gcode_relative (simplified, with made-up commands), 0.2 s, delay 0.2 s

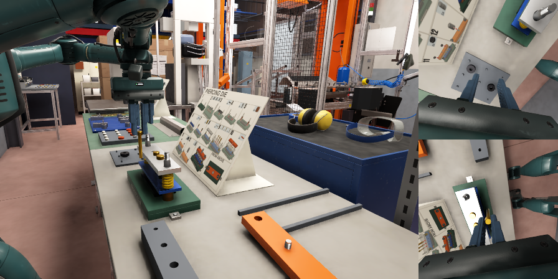R 394 -50 195, -1 0 -100, -100 1 1, 13. L 475 245 157, 0 0 -100, -97 -25 0, 40. Base. Camera 258 -681 337, 44 86 -25, 89 -45 1

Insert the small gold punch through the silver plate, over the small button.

T1 G91 G1 X18.0 Y27.2 Z1.9 A0.0 B0.0 C0.0 S0.0
